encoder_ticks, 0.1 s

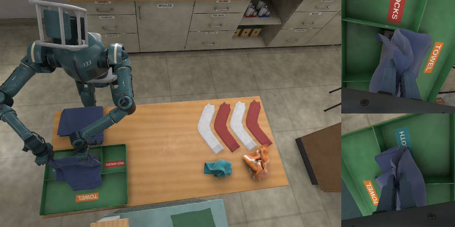R joints 88 30 -93 76 -103 73 -46, 613 -154 159, 31 3 -95, -95 -8 -31, 7. L joints 92 14 -98 72 -103 76 -24, 594 48 161, 31 3 -95, 95 9 31, 8. Torso joints 412. Base. Camera 785 434 1323, -38 8 -92, 3 100 8
3051,2386,995,2917,876,2876,1524,7,3091,2207,933,2872,880,2909,1779,8,412,0,0,2048

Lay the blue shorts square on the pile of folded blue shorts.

3050,2391,993,2927,871,2874,1531,5,3091,2212,931,2885,875,2907,1789,5,412,0,0,2048
